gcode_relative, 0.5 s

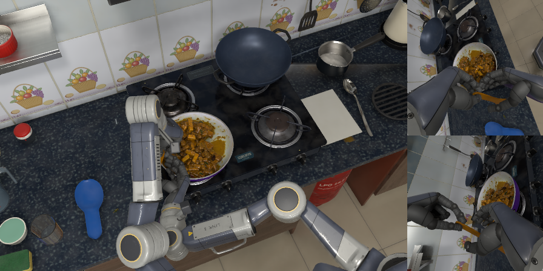R 619 165 304, 95 29 13, 32 -86 -39, 52, tips 15 13 124, 21 80 125, 4 80 125, -12 81 122, -27 82 109. L 630 155 342, -3 39 -92, -32 87 37, 0, tips 15 -40 124, 24 -56 125, 6 -55 125, -10 -42 56, -22 -42 51. Base. Camera 42 237 1351, 50 -17 -85, -36 -93 -2

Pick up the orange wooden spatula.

T1 G91 G1 X2.9 Y1.1 Z0.3 A0.0 B0.0 C0.0 S50.1
T1 M100 (thumb) 0.0 3.1 0.0
T1 M100 (index) 0.0 -2.3 0.0
T1 M100 (middle) 0.0 -2.5 0.0
T1 M100 (ring) 0.0 -2.5 0.0
T1 M100 (little) 0.0 -2.1 0.0
T2 M100 (thumb) -0.9 0.2 0.6
T2 M100 (index) -0.8 0.8 -0.9
T2 M100 (ring) -0.3 -1.1 0.1
